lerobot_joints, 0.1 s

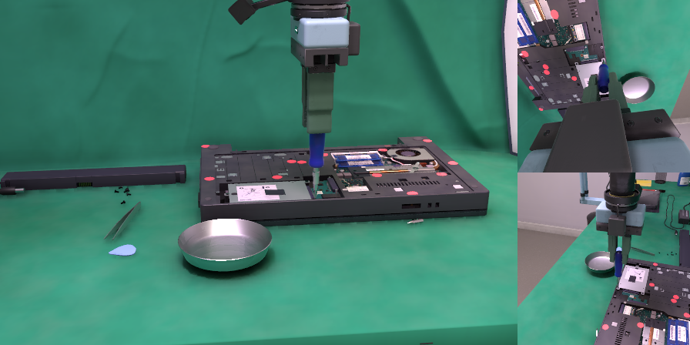R joints -13 36 105 0 90 11, 475 112 136, 0 0 -100, 4 -100 0, 19. Camera 350 -612 337, 7 94 -34, 100 -8 -2
{"j1.pos": -13.2, "j2.pos": 35.8, "j3.pos": 104.5, "j4.pos": 0.1, "j5.pos": 90.0, "j6.pos": 11.2, "grip.pos": 20}

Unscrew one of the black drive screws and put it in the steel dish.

{"j1.pos": -13.2, "j2.pos": 35.7, "j3.pos": 104.5, "j4.pos": 0.1, "j5.pos": 90.0, "j6.pos": 42.7, "grip.pos": 10}
